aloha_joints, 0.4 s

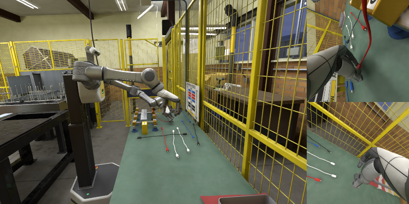R joints 26 102 -36 86 93 -45 17, 563 -748 1117, 0 0 -100, 96 -28 0, 12, tips 16 30 122, 18 71 124, 7 47 80, -11 43 71. L joints 65 10 -77 66 50 -31 -23, 732 -174 868, 53 -2 -85, 3 100 0, 0, tips 18 -41 122, 18 -67 124, 6 -47 79, -11 -43 71. Torso joints 792. Base. Camera 342 -1488 1369, 17 96 -22, 98 -18 -4
[1.129, 0.176, -1.348, 1.144, 0.868, -0.545, -0.402, 0.00, 0.018, -0.041, 0.122, 0.018, -0.067, 0.124, 0.006, -0.047, 0.079, -0.011, -0.043, 0.071, 0.459, 1.775, -0.625, 1.496, 1.616, -0.785, 0.299, 0.12, 0.016, 0.030, 0.122, 0.018, 0.071, 0.124, 0.007, 0.047, 0.080, -0.011, 0.043, 0.071, 0.792, 0.000, 0.000, 0.000]

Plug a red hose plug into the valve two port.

[1.159, 0.204, -1.339, 1.200, 0.876, -0.584, -0.377, 0.00, 0.018, -0.047, 0.120, 0.019, -0.061, 0.122, 0.007, -0.047, 0.073, -0.011, -0.043, 0.066, 0.457, 1.774, -0.626, 1.495, 1.615, -0.782, 0.299, 0.12, 0.016, 0.030, 0.122, 0.017, 0.071, 0.124, 0.007, 0.047, 0.080, -0.011, 0.044, 0.071, 0.793, 0.000, 0.000, 0.000]
